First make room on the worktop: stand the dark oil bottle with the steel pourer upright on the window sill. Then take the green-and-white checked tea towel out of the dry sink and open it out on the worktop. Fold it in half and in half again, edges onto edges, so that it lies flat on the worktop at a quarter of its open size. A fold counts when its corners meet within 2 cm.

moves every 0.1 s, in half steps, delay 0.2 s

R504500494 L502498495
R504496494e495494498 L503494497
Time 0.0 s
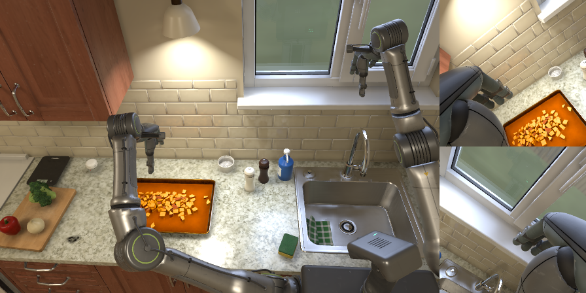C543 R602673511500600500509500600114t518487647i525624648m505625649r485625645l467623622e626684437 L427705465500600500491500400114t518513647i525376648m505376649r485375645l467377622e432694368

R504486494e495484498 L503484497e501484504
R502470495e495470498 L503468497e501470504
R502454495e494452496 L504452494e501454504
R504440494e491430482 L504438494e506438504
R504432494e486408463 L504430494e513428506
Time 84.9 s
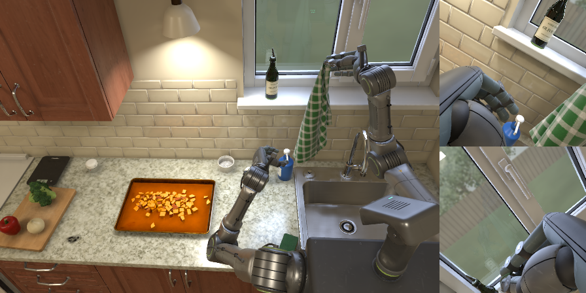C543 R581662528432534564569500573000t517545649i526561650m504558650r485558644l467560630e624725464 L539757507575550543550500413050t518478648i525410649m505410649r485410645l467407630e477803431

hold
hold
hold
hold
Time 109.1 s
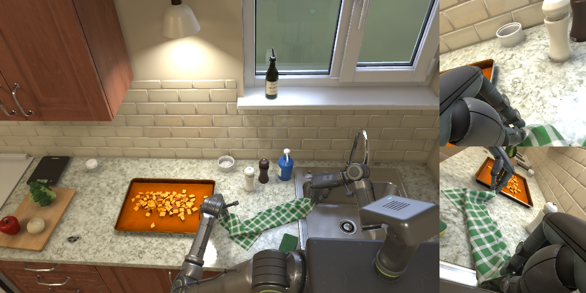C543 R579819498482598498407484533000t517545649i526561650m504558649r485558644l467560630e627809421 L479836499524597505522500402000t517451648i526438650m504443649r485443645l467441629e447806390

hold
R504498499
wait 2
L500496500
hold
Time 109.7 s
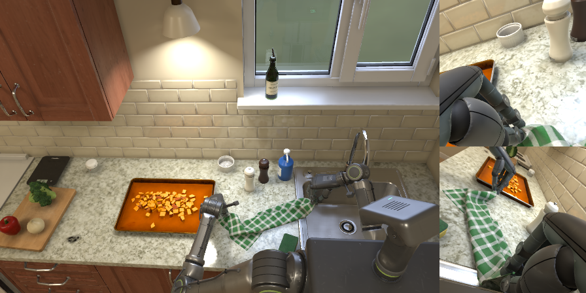C543 R579819498482598498407484533000t517545649i526561650m504558649r485558644l467560630e628809421 L479836499523597506522500403000t517451648i526438650m504443649r485443645l467441629e447806390

hold
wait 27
Lt501489496i499509497r500499500l500499501
Lt501498498i499500499m500493500r499492501l498492502
Lt501513500i499486500m499482501r500484501l499480501
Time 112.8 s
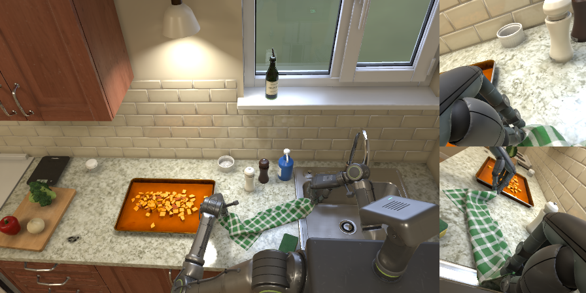C543 R579819498482598498407484533000t517545649i526561650m504558649r485558644l467560630e628809421 L479836499523597506522500403000t517452648i526438650m504443649r485443645l467440630e447806390

Lt501520500i499478500m500473501r499474500l500477500
Lt501521500i500479500m501480500r501481499l501484499
Lt500512500i500487499m501488500r501487499l501491499
Ll501494499
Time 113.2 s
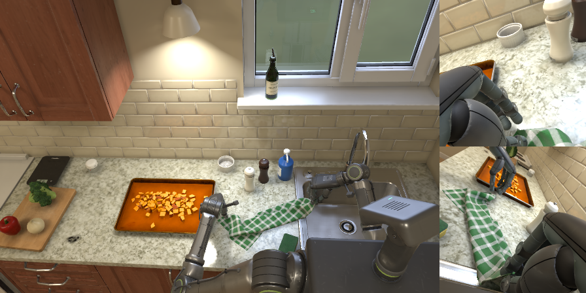C543 R579819498482598498407484533000t517545649i526561650m504558649r485558644l467560630e628809421 L479836499523597506522500403033t518470648i525419650m504419649r484418645l466417631e447806391

Lm500498500r500498500
hold
hold
hold
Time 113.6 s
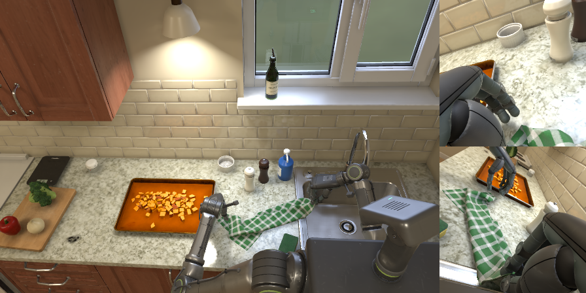C543 R579819498482598498407484533000t517545649i526561650m504558649r485558644l467560630e628809421 L479836499523597506522500403042t518475648i525414649m505414649r485414645l467411630e447806390

L503496497
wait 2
L501496497
hold
R501498497 L501492497
L502478499
L503462497500502500500
L508446493501510502500
L511442485501520504500
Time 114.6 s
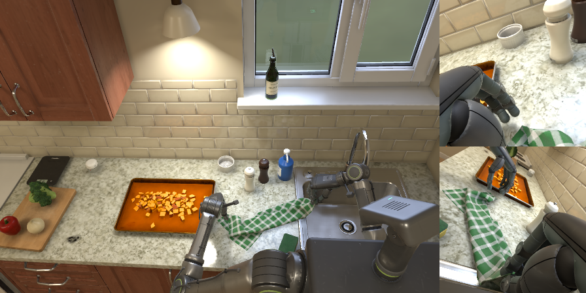C543 R579819498482598498407484533000t517545649i526561650m504558649r485558644l467560630e628809421 L479833499523597506522500402042t518474648i525414649m505414649r485414645l467411630e446804391

L517450478504534505500
L520466473504542505500
L523480470504546505500
L523488470504548505500
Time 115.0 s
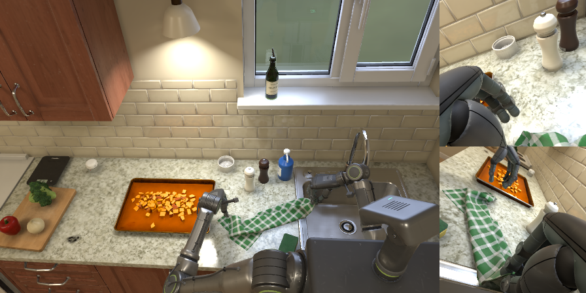C543 R579819498482598498407484533000t517545649i526561650m504558649r485558644l467560630e628809421 L481825496522598504507502400042t518474648i525414649m505414649r485414645l467411630e441799392

L525492471504548505500
L525496469504548505500
L525496469504548505500
L525498469504548505500
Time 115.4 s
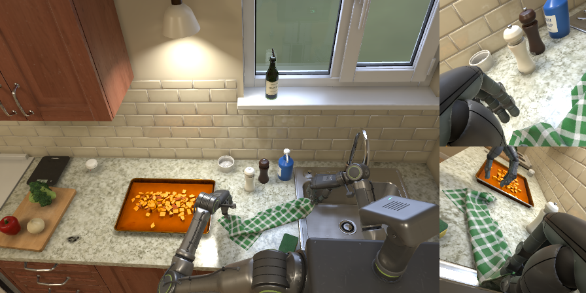C543 R579819498482598498407484533000t517545649i526561650m504558649r485558644l467560630e628809421 L485824492519598500479504402042t518474648i525414649m505414649r485414645l467411630e437796390

L525498469504548505500
L525498469504548505500
L525498469504548505500
L525496469504548505500
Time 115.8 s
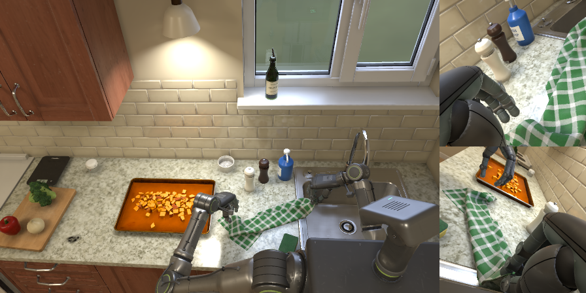C543 R579819498482598498407484533000t517545649i526561650m504558649r485558644l467560630e628809421 L488824487515599498453506412042t518474648i525414649m505414649r485414645l467411630e436795390

L527496468504548505500
L526496467504548505500
L527496468504548505500
L525498469504548505500
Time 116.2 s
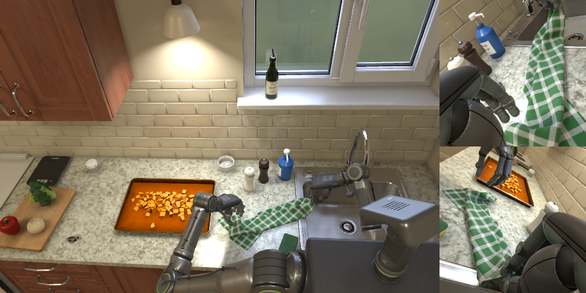C543 R579819498482598498407484533000t517545649i526561650m504558649r485558644l467560630e628809421 L492824482511599497431506428042t518474648i525414649m505414649r485414645l467411630e437795391

L527498468505548507500
L527498468503548507500
L527498468503548507500
L525498469502548506500
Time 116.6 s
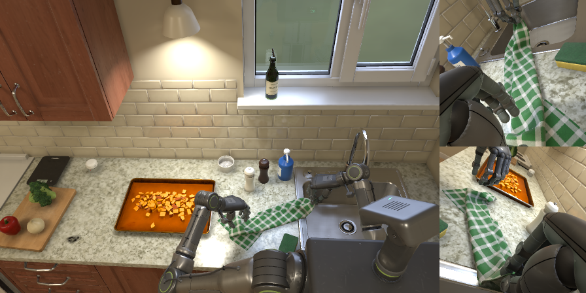C543 R579819498482598498407484533000t517545649i526561650m504558649r485558644l467560630e628809421 L496824477507600498413504450042t518474648i525414649m505414649r485414645l467411630e439797394

L525502469504548505500
L524508467504548505500
L522520468504546505500
L522534473502542506500
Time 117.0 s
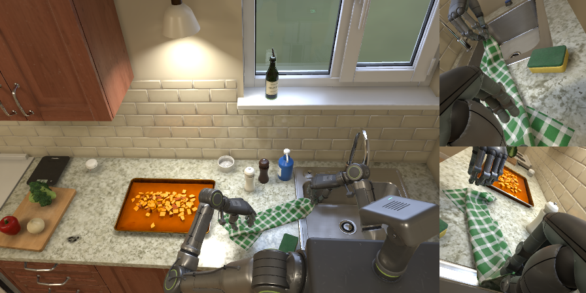C543 R579819498482598498407484533000t517545649i526561650m504558649r485558644l467560630e628809421 L499825472502600499403502476042t518474648i525414649m505414649r485414645l467411630e443800397

L516552479501530504500
L512566487501518502500
L505564492
L502552495
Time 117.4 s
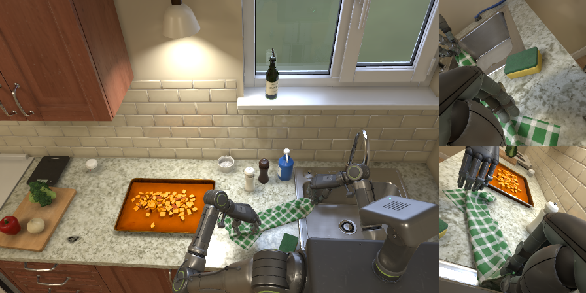C543 R579819498482598498407484533000t517545649i526561650m504558649r485558644l467560630e628809421 L502833469500600500400500495042t518474648i525414649m505414649r485414645l467411630e450806397

L501530497
hold
hold
hold
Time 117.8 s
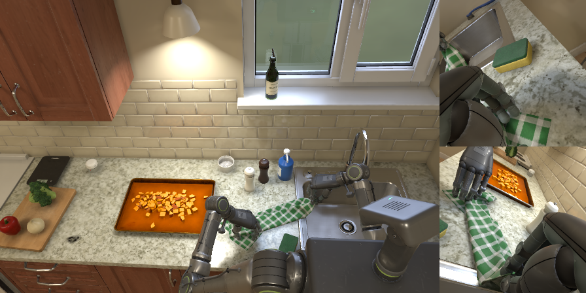C543 R579819498482598498407484533000t517545649i526561650m504558649r485558644l467560630e627809421 L502840468500600500400500497042t518474648i525414649m505414649r485414645l467411630e454809395

L501498497
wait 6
L499500498
L497504497
L494506496
L492508497
L495510498
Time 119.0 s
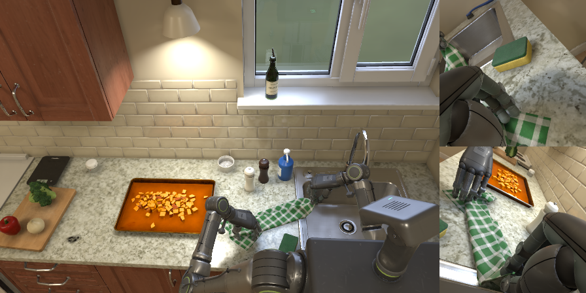C543 R579819498482598498407484533000t517545649i526561650m504558649r485558644l467560630e628809421 L501841468500600500400500497042t518474648i525414649m505414649r485414645l467411630e454809394

L497512499
L501512497
L501512497
L501512497
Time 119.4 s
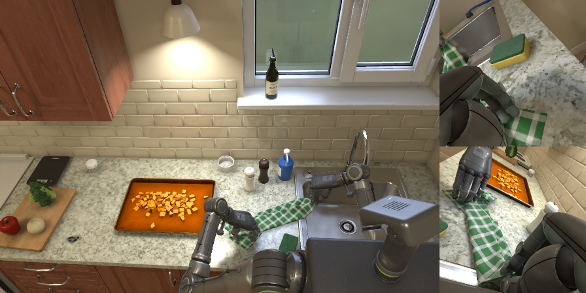C543 R579819498482598498407484533000t517545649i526561650m504558649r485558644l467560630e628809421 L500843468500600500400500496042t518474648i525414649m505414649r485414645l467411630e454810394

L501498497
hold
hold
Lt500499499
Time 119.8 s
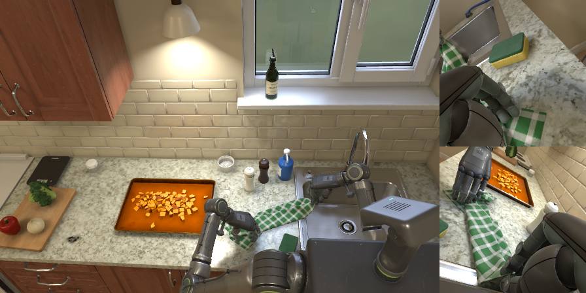C543 R579819498482598498407484533000t517545649i526561650m504558649r485558644l467560630e628809421 L500843468500600500400500496043t518475648i525415649m505414649r485414645l467411630e454810394

hold
hold
Lt500499500i500502500m500502500r500502500l500502500
Lt500497501i500505500m500505500r500505500l500506500
Li500505500m500505500r500505500
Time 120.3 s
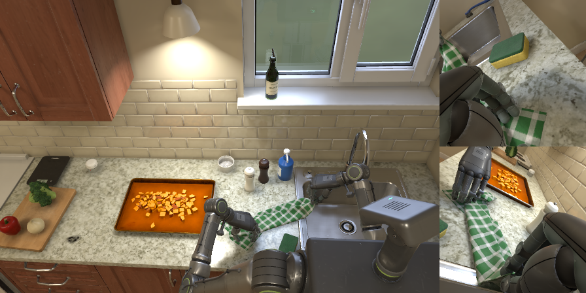C543 R579819498482598498407484533000t517545649i526561650m504558649r485558644l467560630e628809421 L500843468500600500400500496042t518474647i525415649m505414649r485414645l467411630e454810394

Lt500496500i500506500m500505500r500505500l500505500
Lt500495500i500506500m500505500r500505500l500505500
L501500497t500495500i500506500m500505500r500505500l500505500
L501502497t500496500i500506500m500505500r500505500l500505500
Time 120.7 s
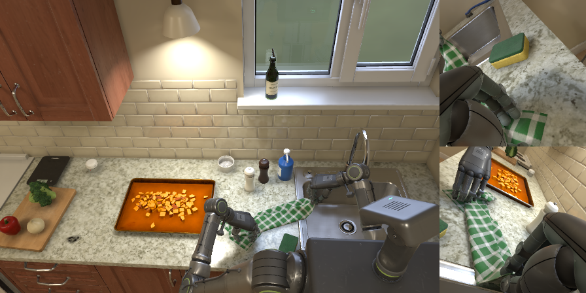C543 R579819498482598498407484533000t517545649i526561650m504558649r485558644l467560630e628809421 L500843468500600500400500496032t518470648i525421649m505420649r485420645l467418630e454810394

Lt500495500i500506500m500505500r500505500l500505500
Lt499495500i500506500m500505500r500505500l500505500
Lt499495500i500507500m500505500r500505500l501505500
Lt500495500i500507500m500505500r500505500l501505500
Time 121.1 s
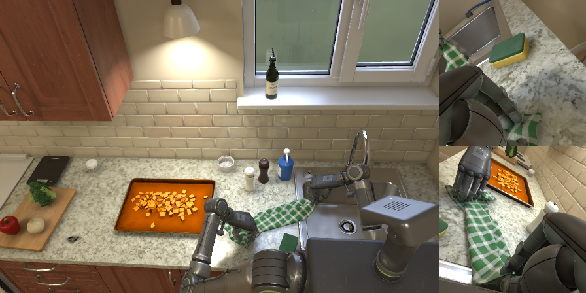C543 R579819498482598498407484533000t517545649i526561650m504558649r485558644l467560630e628809421 L501843468501600500400501496019t518464648i525428650m505427649r485426645l467425630e454810394

Lt500495500i500507500m500505500r500505500l500505500
Lt500494500i500507500m500505500r500505500l500505500
Lt500494500i500508499m500505500r500505500l500505500
Lt500494500i500507498m500506500r500505500l500505500
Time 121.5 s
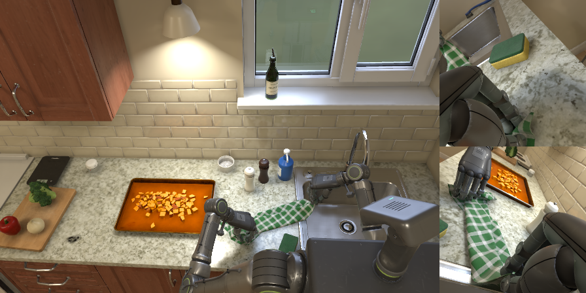C543 R579819498482598498407484533000t517545649i526561650m504558649r485558644l467560630e627809421 L501843468501600500400501496006t518458648i525435650m505433649r485433645l467431630e454810394

Lt500494500m500506500r500505500l500505500
Lt500498499i500503499m500506499r500506500l500505500
Lt501492498i500506498m500502499
Lt501488496i499508497m500502498
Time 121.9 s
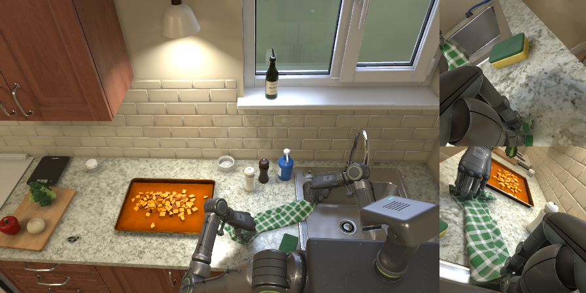C543 R579819498482598498407484533000t517545649i526561650m504558649r485558644l467560630e627809421 L500843468500600500400500496000t518455649i525439650m505440650r485439645l467438630e454810394

Lt501485496i499509497
Lm500502499
hold
hold
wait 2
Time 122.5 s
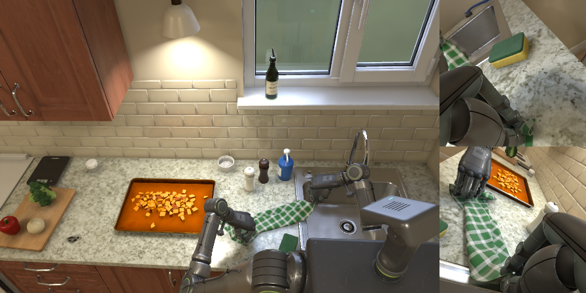C543 R579819498482598498407484533000t517545649i526561650m504558649r485558644l467560630e627809421 L500843468500600500400500497000t518454649i526439650m505441649r485442645l467440630e454810394

hold
L501502497500500500500
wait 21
R501496497 L501500497
R500490500 L498486494
R498482501500502500500 L495468491500502500500
R495472504503504501500 L489444487
R494464507 L484426485500504500500
R492458507503504501500 L480416482500504500500
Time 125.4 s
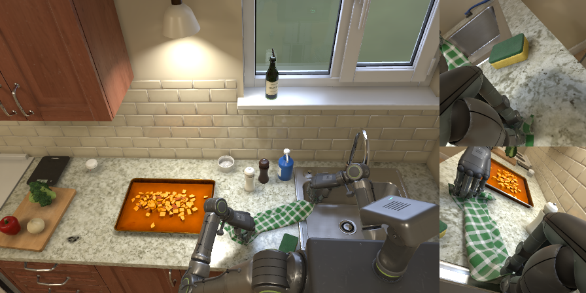C543 R579818498482598498407484533000t517545649i526561650m504558649r485558644l467560630e627808422 L500840468500600500400500497000t518454649i526439650m505441649r485442645l467440630e451808394

R493454509501504502500 L478412481499504498500
R490450512501506504500 L475412484499504498500
R486444520500506506500 L469408486500504494500
R479428529501508508500 L460396490499506492500
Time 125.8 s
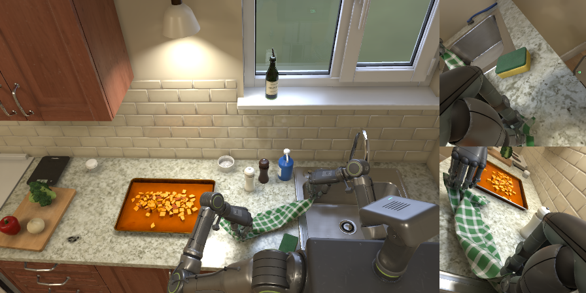C543 R577811500481598499408483535000t517545649i526561650m504558649r485558644l467560630e627805425 L496827465500600500400500499000t518454649i526439650m505441649r485443645l467440630e441798395

R471416537498510511500 L450384491499506487500
R467404543499510513500 L441374492499506485500
R466400545499510513500 L438370494498506484500
R463396548500510517500 L438368500498506484500
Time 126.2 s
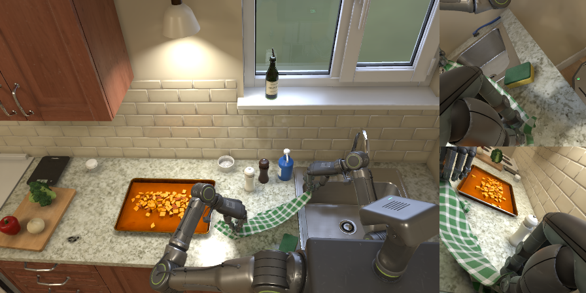C543 R573800505477597500411479539000t517545649i526561650m504558649r485558644l467560630e627798433 L489810464505600500400505502000t518454649i526439650m505441649r485443645l467440630e427779396

R462396551503512518500 L439366508500504483500
R459396556506512521500 L441368520500504483500
R460398558506512521500 L443370530499504485500
R459404556509512522500 L447380535499504487500
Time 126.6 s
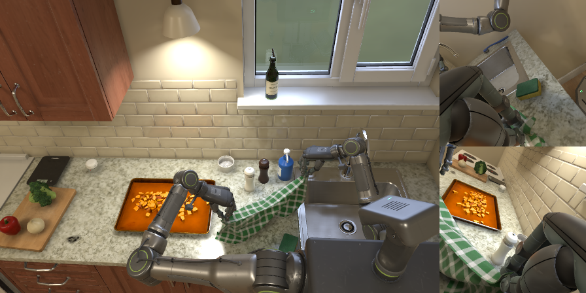C543 R566783514468595501415471545000t517545649i526561650m504558649r485558644l467560630e627788442 L479788464514599499401514506000t518454649i526439650m505441649r485443645l467440630e416755395

R464414550508512521500 L453394535498504488500
R472434539506510517500 L463416527498504490500
R480452527505508513500 L475440518
R490472514 L486464508
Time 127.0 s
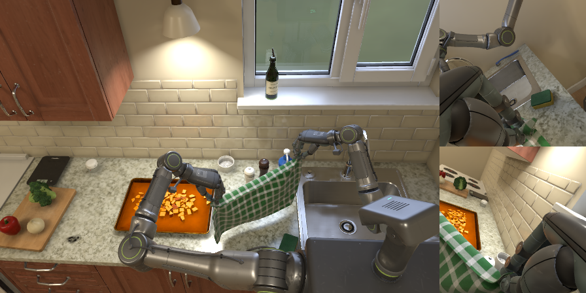C543 R559768524458590507422460549000t517545649i526561650m504558649r485558644l467560630e627779448 L471769470522598498403522508000t518454649i526439650m505441649r485443645l467440630e416746401

hold
R502494499503500501500 L499492498500500500500
hold
hold
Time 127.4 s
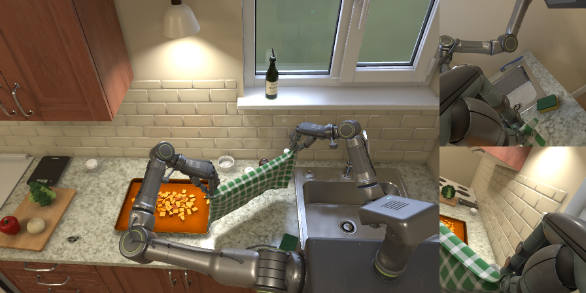C543 R557763527454588509425456550000t517545649i526561650m504558649r485558644l467560630e627777449 L468764472524597498403524508000t518454649i526439650m505441649r485443645l467440630e416744403

hold
hold
hold
Rt502513496
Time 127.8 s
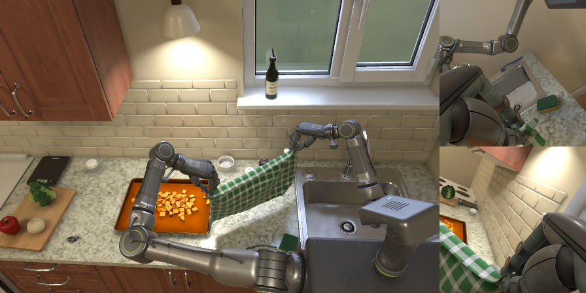C543 R557763527454588510425456549000t517545649i526561650m504558649r485558644l467560630e627777449 L468764472524597498403524508000t518454649i526439650m505441649r485443645l467440630e416744403

hold
hold
hold
hold
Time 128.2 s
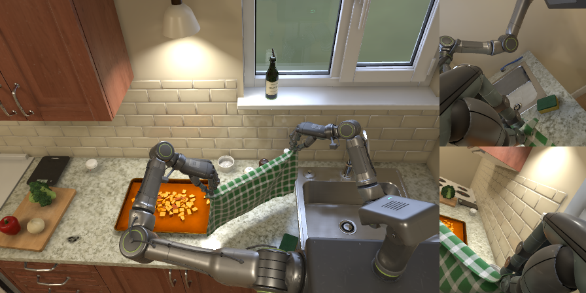C543 R557763527454588510425456549000t517545649i526561650m504558649r485558644l467560630e627777449 L468764472524597498403524508000t518454649i526439650m505441649r485443645l467440630e416744403

hold
hold
hold
hold
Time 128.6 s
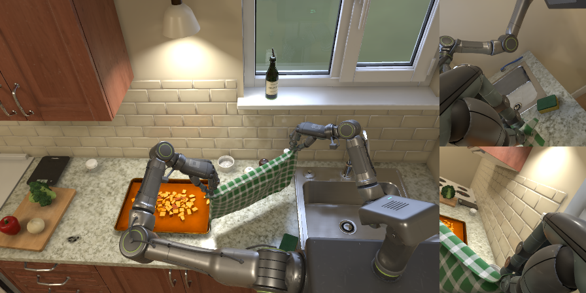C543 R557763527454588510425456549000t517545649i526561650m504558649r485558644l467560630e627777449 L468764472524597498403524508000t518454649i526439650m505441649r485443645l467440630e416744403

hold
hold
hold
hold
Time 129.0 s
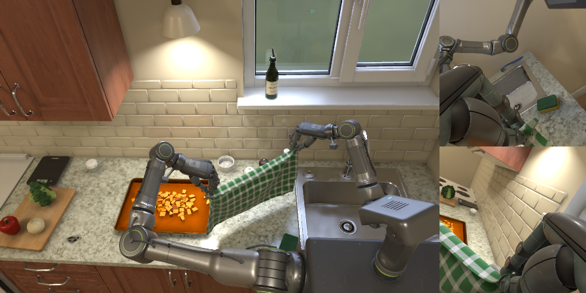C543 R557763527454588510425456549000t517545649i526561650m504558649r485558644l467560630e627777449 L468764472524597498403524508000t518454649i526439650m505441649r485443645l467440630e416744403

hold
hold
hold
hold
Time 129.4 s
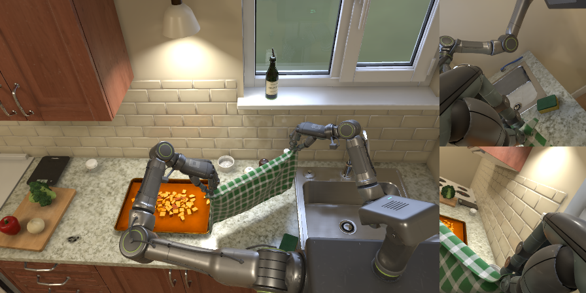C543 R557763527454588510425456549000t517545649i526561650m504558649r485558644l467560630e627777449 L468764472524597498403524508000t518454649i526439650m505441649r485443645l467440630e416744403

hold
hold
hold
hold
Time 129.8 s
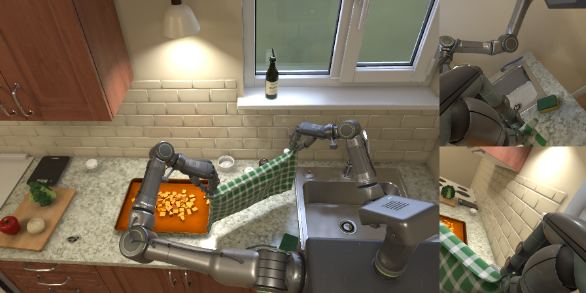C543 R557763527454588510425456549000t517545649i526561650m504558649r485558644l467560630e627777449 L468764472524597498403524508000t518454649i526439650m505441649r485443645l467440630e416744403

hold
hold
hold
hold
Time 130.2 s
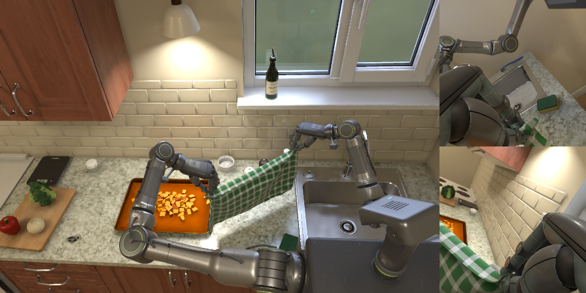C543 R557763527454588510425456549000t517545649i526561650m504558649r485558644l467560630e627777449 L468764472524597498403524508000t518454649i526439650m505441649r485443645l467440630e416744403

hold
hold
hold
hold
